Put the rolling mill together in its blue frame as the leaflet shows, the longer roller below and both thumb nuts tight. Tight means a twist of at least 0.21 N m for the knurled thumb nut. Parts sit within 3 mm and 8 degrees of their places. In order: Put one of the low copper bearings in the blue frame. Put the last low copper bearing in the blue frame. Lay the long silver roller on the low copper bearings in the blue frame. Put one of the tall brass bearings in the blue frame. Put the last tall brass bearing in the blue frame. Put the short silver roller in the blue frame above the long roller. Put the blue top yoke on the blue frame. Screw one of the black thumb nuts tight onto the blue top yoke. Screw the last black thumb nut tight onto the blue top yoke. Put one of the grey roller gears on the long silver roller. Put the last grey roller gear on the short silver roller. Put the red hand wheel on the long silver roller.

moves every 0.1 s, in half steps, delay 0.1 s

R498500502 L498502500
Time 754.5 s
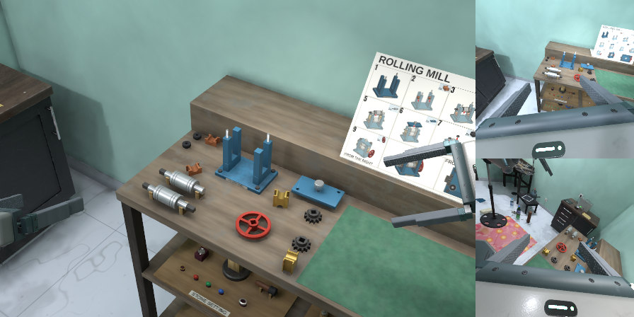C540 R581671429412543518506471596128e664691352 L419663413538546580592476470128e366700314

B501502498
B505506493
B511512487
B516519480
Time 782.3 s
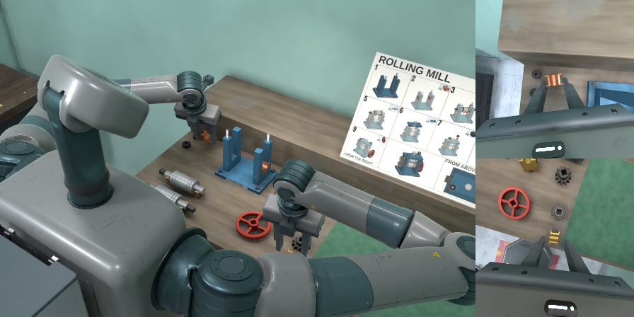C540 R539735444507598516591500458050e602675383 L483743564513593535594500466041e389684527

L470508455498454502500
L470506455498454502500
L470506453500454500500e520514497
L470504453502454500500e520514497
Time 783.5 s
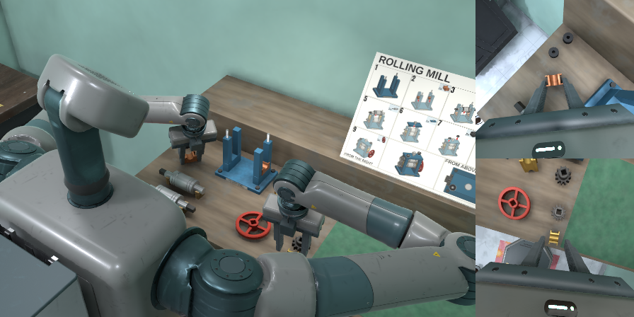C540 R539735444507598516591500458050e602675383 L471748546489593536595500530041e393689525

hold
hold
hold
L498500498500500498515
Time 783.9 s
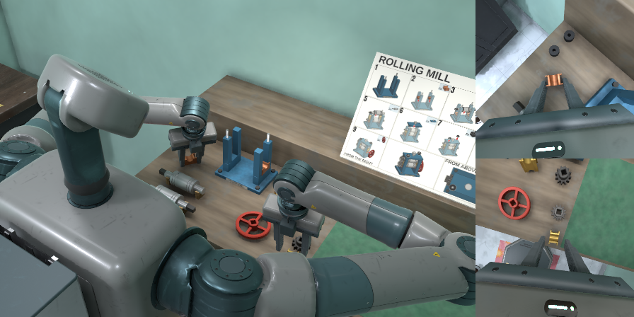C540 R539735444507598516591500458050e602675383 L471750545488593536595500531041e393688525

L498500498502500498513
hold
L498500498500500500500
L500496498
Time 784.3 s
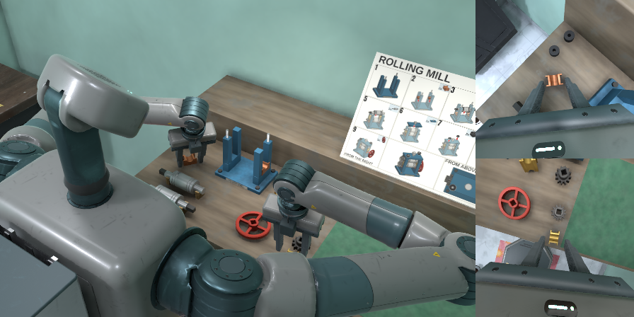C540 R539735444507598516591500458050e602675383 L471750545489593536595499531054e393688525

L504474490
L507454482500504500500e518472509
L507452482498516502500e506464510
L502466490496532502500
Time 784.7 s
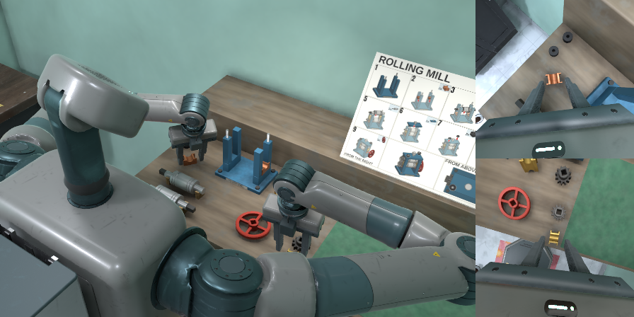C540 R539735444507598516591500458050e602675383 L472746544489593536596499529054e393687526

L498484498492542502500
L494494502492546502503
L494498502492546502500
L494498502492548502495
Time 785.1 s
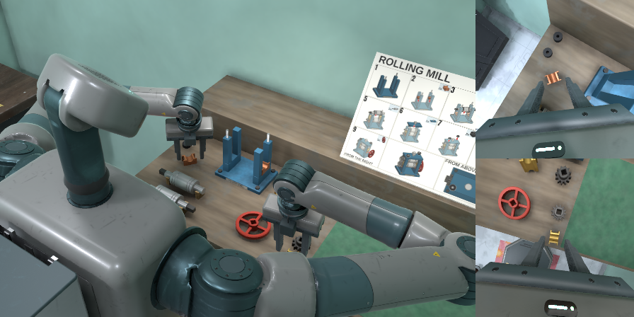C540 R539735444507598516591500458050e602675383 L472743543495594534599501510058e390682527

L494498502492548502500
L492498502492548502494
L492496502492548500500
L492496502492548500500
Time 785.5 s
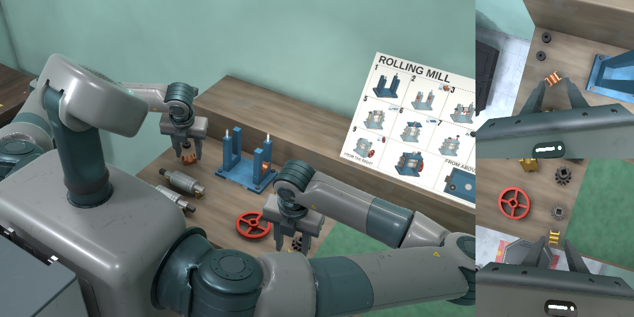C540 R539735444507598516591500458050e602675383 L471743544504595530598503479051e383680526

L494496502494548500500
L494496502496546500500
L496496502498546498500
L496496504500548498500
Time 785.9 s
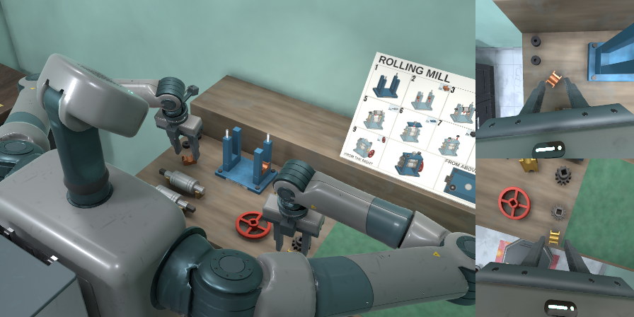C540 R539735444507598516591500458050e602675383 L470742545511596524589502453051e377678526

L496496504502548496500e474492495
L494496502502548496500
L494496502502548494500
L494496502502548494500
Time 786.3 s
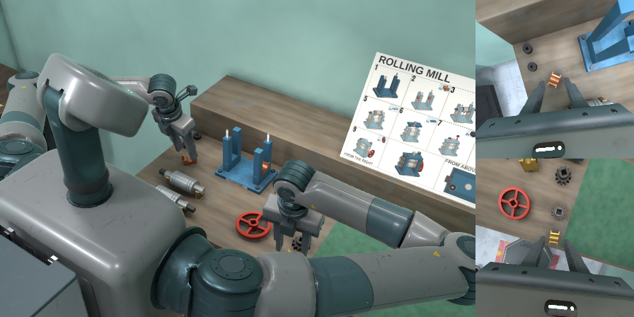C540 R539735444507598516591500458050e602675383 L469742546519596521572501431051e371676525

L494496502502548494500
L494496502502548496500
L494496502502546496500
L496496500502544496500
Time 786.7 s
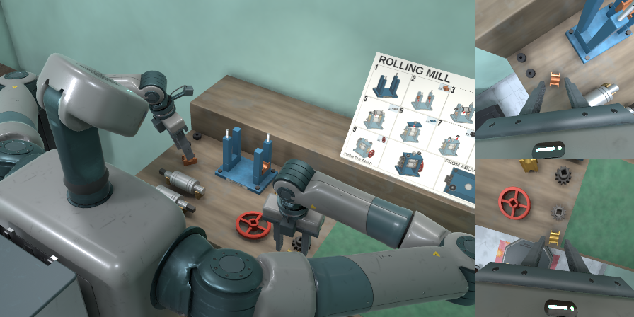C540 R539735444507598516591500458050e602675382 L468741546527595516551500414051e365675523

L494496500502538496500
L496496498502528496500
L496498498502518498500
hold
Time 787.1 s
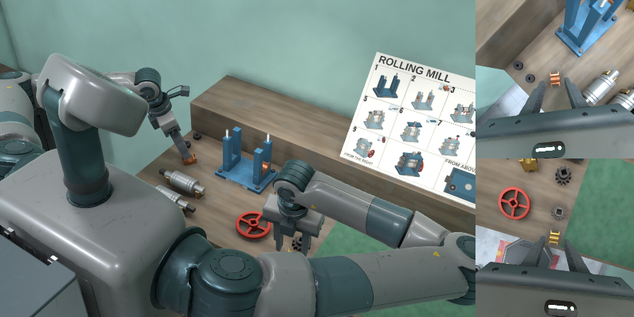C540 R539735444507598516591500458050e602675382 L467741547531594511533500406051e362675522

hold
hold
hold
L504514500
L508528502498502500500
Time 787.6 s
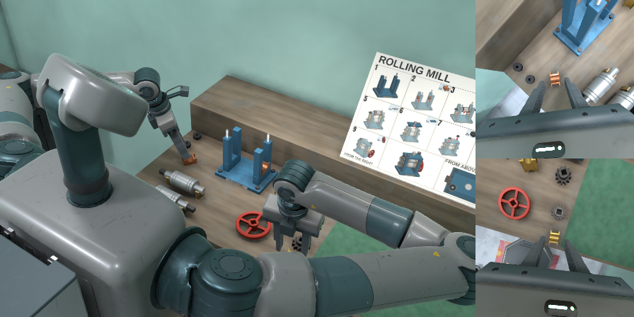C540 R539735444507598516591500458050e602675383 L467741547532594510530500404051e362675522

L514542503e528518507
L516546503e528518507
L514540501
L508530502
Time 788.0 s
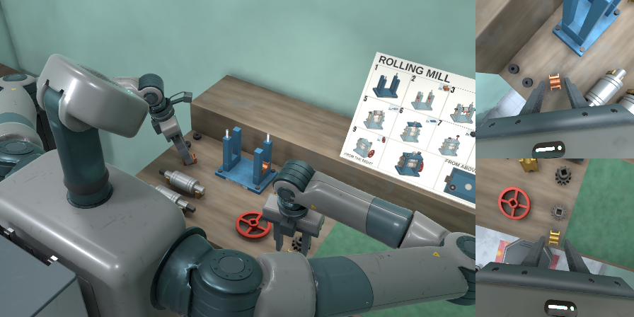C540 R539735444507598516591500458050e602675383 L469746547532594509529499404051e364677522

L506516500
L502508498
hold
hold
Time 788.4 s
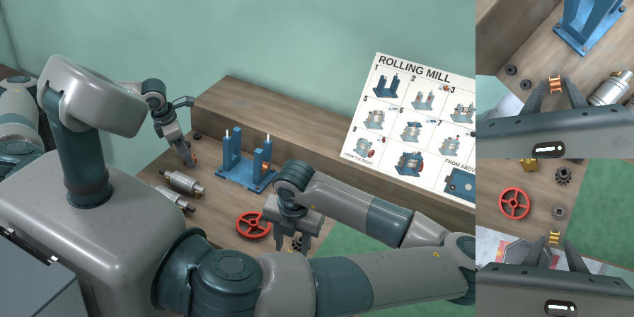C540 R539735444507598516591500458050e602675383 L471750548532594509529499404051e365678522

hold
L498500498502500500460
L500500498502500500460
L500500498500500500460
hold
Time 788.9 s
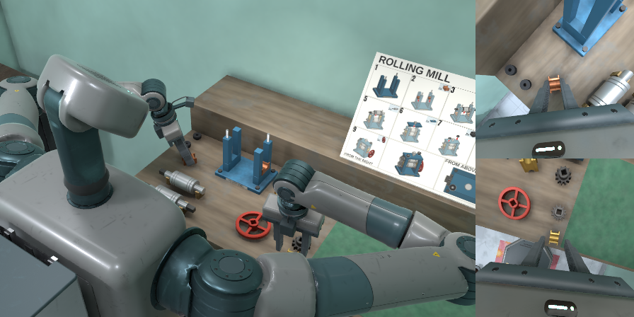C540 R539735444507598516591500458050e602675383 L470750548532594510529500404026e365678522

L500496498
L498474498
L498450496
L498434496
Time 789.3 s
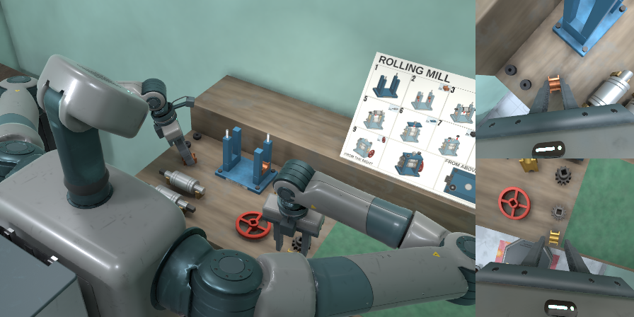C540 R539735444507598516591500458050e602675383 L471750548532594509529500404027e365678522

L500436496
L498456498
L498476498
hold
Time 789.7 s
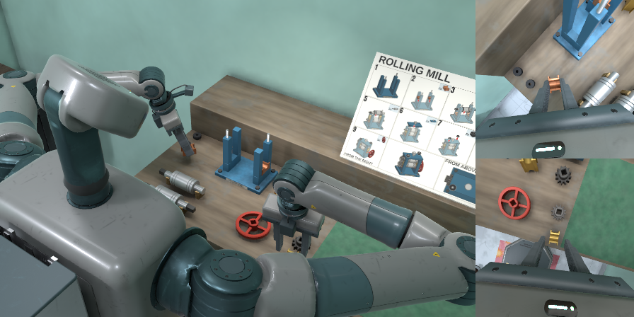C540 R539735444507598516591500458050e602675383 L470741547532594509529500404027e365674523

hold
L500498498
hold
L506488496500496498500
L518468493500490500500
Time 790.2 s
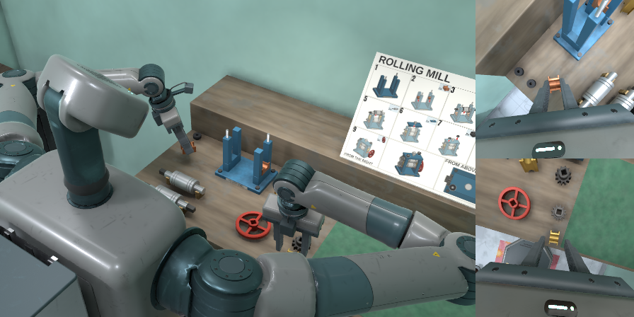C540 R539735444507598516591500458050e602675383 L470739548532594509529500404027e365674523

L534440489500480500500
L551416486500472502500
L561398485502466502500
L563390483500464502500e587456526
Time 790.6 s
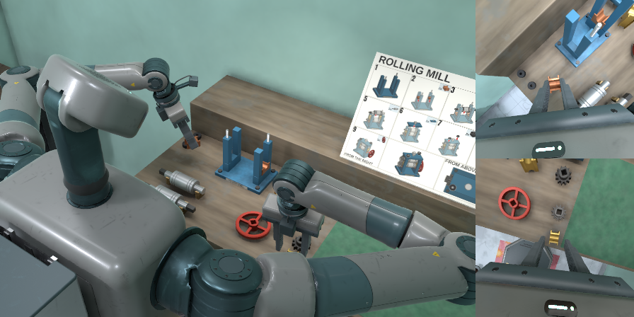C540 R539735444507598516591500458050e602675383 L474733547531594511535499406027e369671525

L567388483500462502500e597448524
L571388483500460500500e607446521
L575396483500458500500e611446517
L577412481502456500500
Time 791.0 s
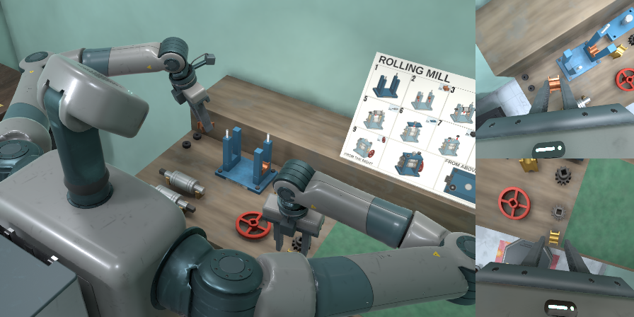C540 R539735444507598516591500458050e602675383 L486713544527595518556500417027e383663529

L575442481502454500500
L573474479502456498500
L561512483502462498500
L541542488502474498500
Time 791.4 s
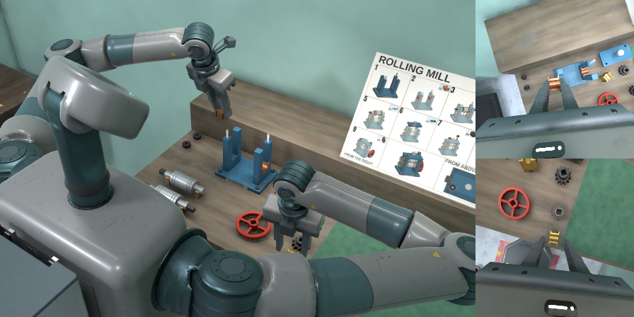C540 R539735444507598516591500458050e602675383 L499702542521595524576500435027e401656530

L520560493
L504562496
L498548496
hold
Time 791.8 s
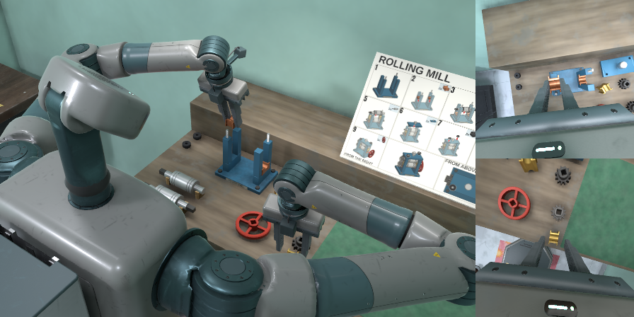C540 R539735444507598516591500458050e602675383 L504710541518594527583500444027e407660530

L498510498
hold
hold
hold
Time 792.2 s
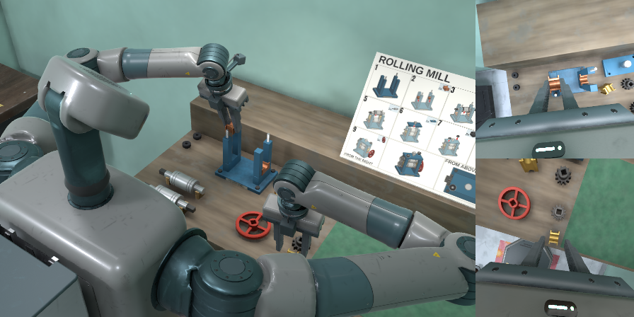C540 R539735444507598516591500458050e602675383 L504714540519594527583500444027e407662530

L496506496
L494512496
L494518496
L494520498
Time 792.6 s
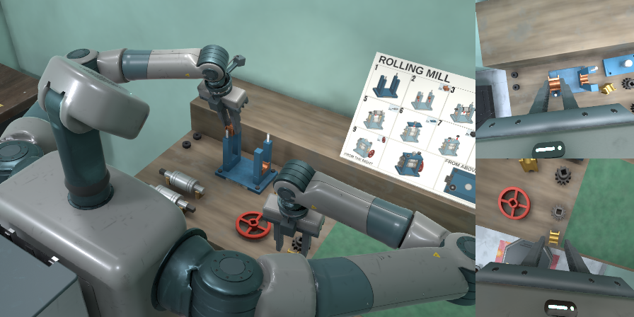C540 R539735444507598516591500458050e602675383 L504715540519594527582500443027e407663530

L496534498
L496550498
L496572498
L496582498
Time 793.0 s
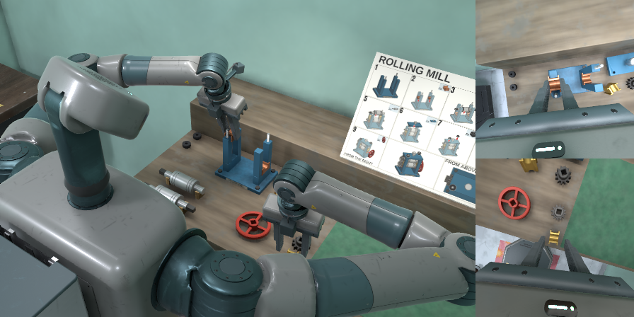C540 R539735444507598516591500458050e602675383 L503722540519594527582500443027e406666530

L496586498
L498580498
L498564496
L500544496
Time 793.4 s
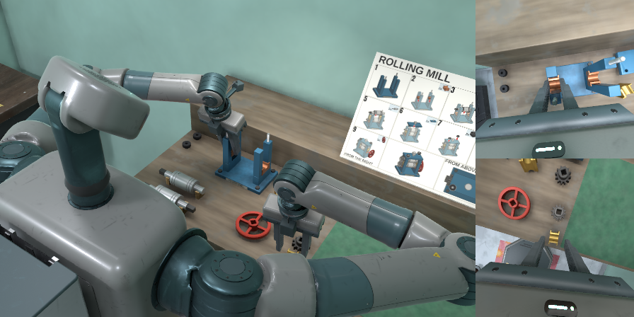C540 R539735444507598516591500458050e602675383 L503734540519594527583500443027e405674529

L500522496
hold
L498504498
hold
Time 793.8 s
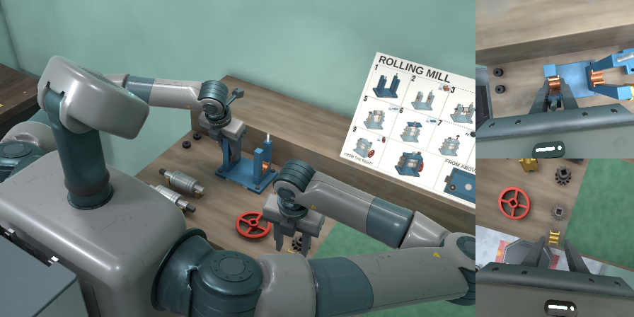C540 R539735444507598516591500458050e602675383 L503739540519594528583500444027e405677528

hold
L498504498500498500516
hold
hold
hold
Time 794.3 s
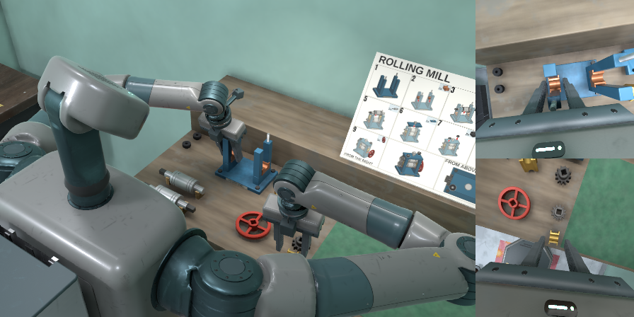C540 R539735444507598516591500458050e602675383 L503740540519594528583500444043e405677528

L498482496e508490500
L496456498e504472504
L496418498
L494386500
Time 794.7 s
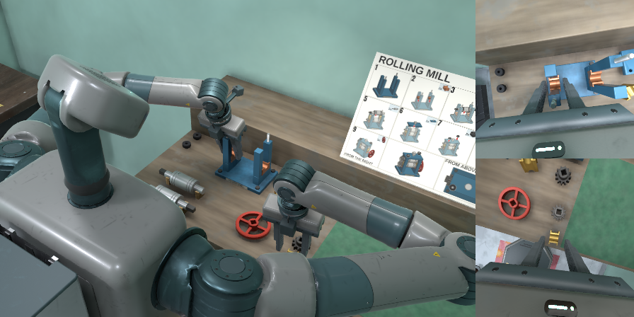C540 R539735444507598516591500458050e602675383 L503736540519594528583500444043e405675529

L492368496500504500504
L488366489500508502500
L479396479502518506500
L467446471502530510500
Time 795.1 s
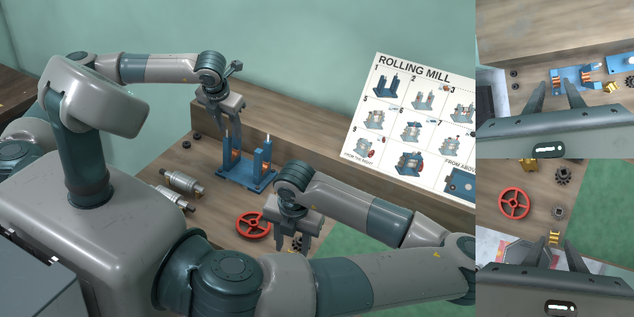C540 R539735444507598516591500458050e602675383 L502718540519594528582500443047e405665530

L456492462501540512504
L450518456501546514500
L448526454501548514504
L448528454503550514500
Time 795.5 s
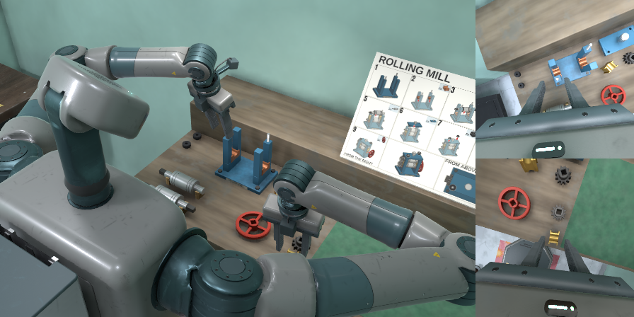C540 R539735444507598516591500458050e602675383 L495713533519595525566506425055e400661530

L448528454503550514503
L446528454501548514500
L446528454501548514500e462504498
L448528454501548514500
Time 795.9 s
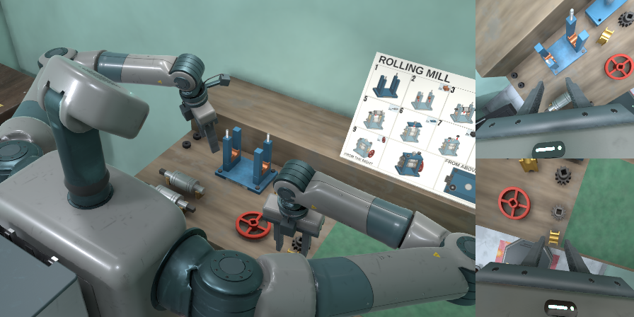C540 R539735444507598516591500458050e602675383 L487717526517596521542512410058e393662530

L448526454501550512503
L448526452501550512500
L446528454501550512500
L448530454502550510500
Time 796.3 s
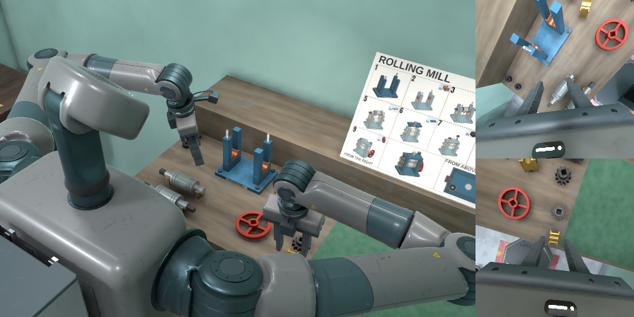C540 R539735444507598516591500458050e602675383 L478722519516597518514516402061e386662529

L448530454500548510500
L450530454500548510500
L448530454500550510500
L446530454502550510500
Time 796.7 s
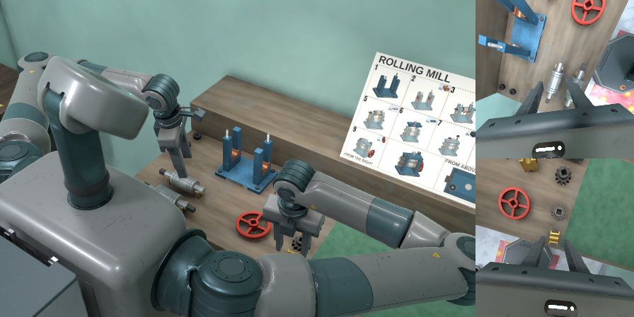C540 R539735444507598516591500458050e602675383 L471726512515598514489516402061e380664528

L444530454502550508500e462506490
L446530452500548508500
L452526458500544508500
L462522464500536508500
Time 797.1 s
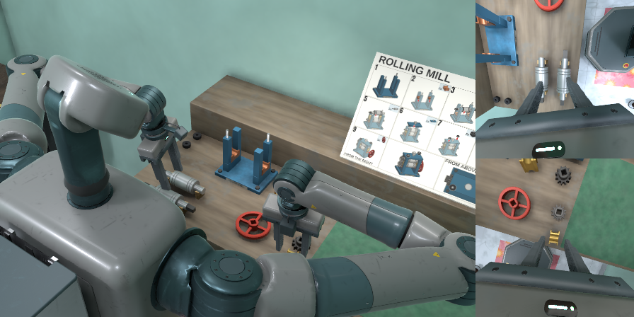C540 R539735444507598516591500458050e602675383 L461732504514598511457516411061e373665527

L473514477500524506500
L485508485
L492502492500506502500
L496500496
